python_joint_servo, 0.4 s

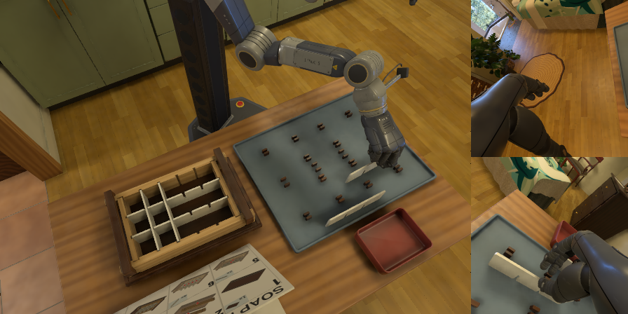R joints -9 38 14 65 -26 -64 26, 661 -249 80, 8 -4 -100, 88 -47 8, 11, tips 15 34 125, 24 60 125, 6 60 125, -10 40 66, -22 39 60. L joints -12 41 -4 111 -8 -115 10, 493 114 266, 0 0 -100, -100 0 0, 96, tips 15 12 123, 21 -106 124, 4 -106 125, -13 -107 122, -28 -104 102. Torso joints 671. Base. Camera 603 -761 759, -32 40 -86, 83 55 -5
right.servo_j([-0.160, 0.666, 0.247, 1.141, -0.458, -1.119, 0.458])
right.gripper.move(0.011)
right.move_thumb(0.015, 0.034, 0.125)
right.move_index(0.024, 0.060, 0.125)
right.move_middle(0.006, 0.060, 0.125)
right.move_ring(-0.010, 0.040, 0.066)
right.move_little(-0.022, 0.039, 0.060)
left.servo_j([-0.215, 0.714, -0.064, 1.930, -0.137, -2.013, 0.178])
left.gripper.move(0.096)
left.move_thumb(0.015, 0.012, 0.123)
left.move_index(0.021, -0.106, 0.124)
left.move_middle(0.004, -0.106, 0.125)
left.move_ring(-0.013, -0.107, 0.122)
left.move_little(-0.028, -0.104, 0.102)
torso.move(0.671)
base.move(0.000, 0.000, 0.000)

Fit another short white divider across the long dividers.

right.servo_j([-0.158, 0.645, 0.246, 1.093, -0.467, -1.064, 0.487])
